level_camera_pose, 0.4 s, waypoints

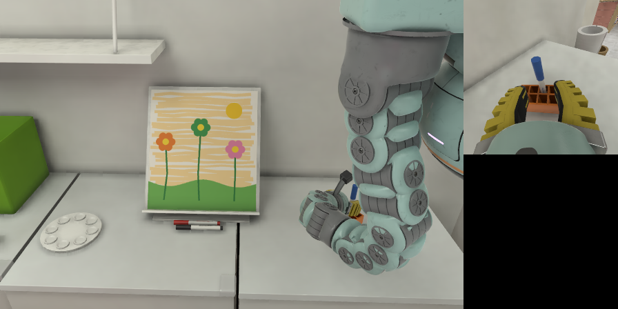R 323 610 818, 63 41 66, 72 1 -70, 42. Camera 723, 0 49 87, 100 0 0
R581652455563541566572501430042

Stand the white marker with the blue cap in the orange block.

R574644448563541566572501430041
